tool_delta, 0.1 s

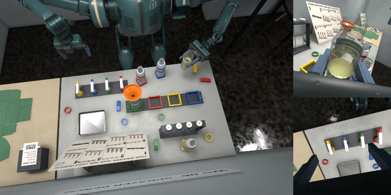R -361 735 498, 0 100 0, 99 0 13, 110. L 195 803 496, -80 14 -59, -59 -3 80, 49. Base. Camera 1021, -1 94 34, 100 1 0

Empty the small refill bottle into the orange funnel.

L533492516497501498491 B500500500
